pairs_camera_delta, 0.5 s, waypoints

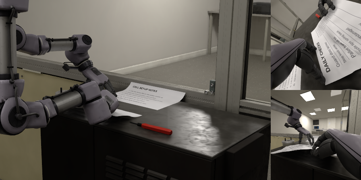R -138 63 1596, -34 40 85, 53 -67 52, 12, tips 21 40 124, 21 54 123, 5 80 125, -14 80 122, -35 80 110. L -153 46 1823, 4 96 29, -85 -12 52, 96, tips 12 10 123, 26 -103 125, 5 -105 125, -16 -104 122, -39 -100 105. Base. Camera 515, 1 -97 -25

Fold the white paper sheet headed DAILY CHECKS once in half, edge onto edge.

R: position x=+16 y=-31 z=+11 rotation rx=-15.5 ry=-3.0 rz=+11.7 grip=-12 thumb thumb_x=+1 thumb_y=+6 thumb_z=-2 index index_x=-1 index_y=-8 index_z=-4 middle middle_x=+0 middle_y=+0 middle_z=+0 ring ring_x=+0 ring_y=+0 ring_z=+0 | L: position x=+0 y=+1 z=+0 thumb thumb_x=+0 thumb_y=+0 thumb_z=+0 index index_x=+0 index_y=+0 index_z=+0 middle middle_x=+0 middle_y=+1 middle_z=+1 ring ring_x=+0 ring_y=+0 ring_z=+0 little little_x=-1 little_y=-2 little_z=-1
